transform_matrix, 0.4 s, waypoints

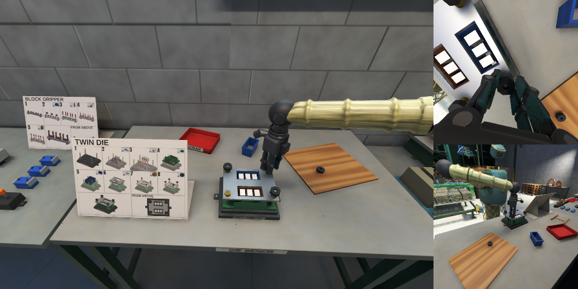R 667 -219 138, 0 0 -100, 66 -75 0, 31. Base. Camera 136 -2 660, 79 -1 -62, -1 -100 0
matrix: 0.752 0.660 -0.004 0.667 0.660 -0.752 0.000 -0.219 -0.003 -0.002 -1.000 0.138; gripper: 0.031
base: 0.000 0.000 0.000

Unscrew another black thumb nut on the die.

matrix: 0.753 0.658 -0.004 0.667 0.658 -0.753 0.000 -0.219 -0.003 -0.003 -1.000 0.137; gripper: 0.045
base: 0.001 0.000 0.000
